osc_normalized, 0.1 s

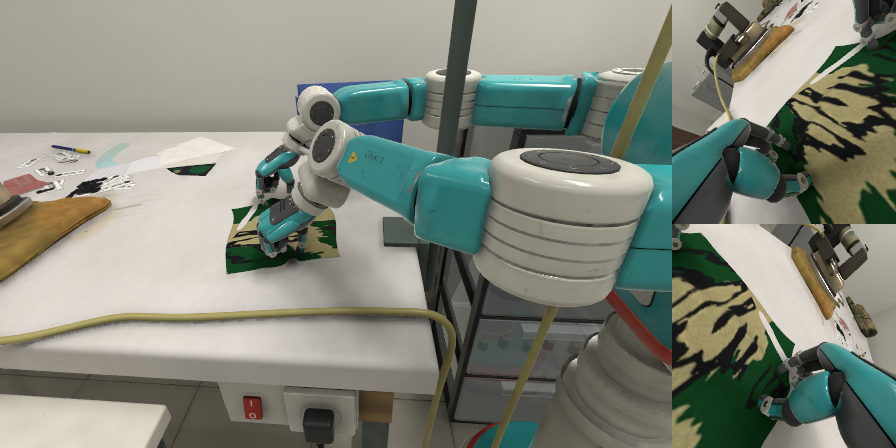R 550 -145 790, 0 6 -100, 98 22 1, 17, tips 10 11 82, 10 49 84, 4 29 49, -6 26 44, -14 25 39. L 508 -10 790, 4 -19 -98, -98 -19 -1, 18, tips 10 -10 82, 10 -47 83, 4 -29 49, -6 -26 43, -14 -26 39. Camera 398 357 1058, 9 -85 -52, -100 -9 -3

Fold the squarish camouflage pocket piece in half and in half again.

[0.003, 0.001, -0.002, 0.000, 0.000, 0.000, 0.59, 0.000, 0.000, 0.000, 0.006, -0.009, 0.001, 0.000, 0.000, 0.000, 0.000, 0.000, 0.000, 0.000, 0.000, 0.000, 0.006, 0.000, 0.001, 0.000, 0.000, 0.000, 1.00, 0.000, -0.006, 0.001, 0.006, 0.011, 0.001, 0.000, 0.000, 0.000, 0.000, 0.000, 0.000, 0.000, 0.000, 0.000]
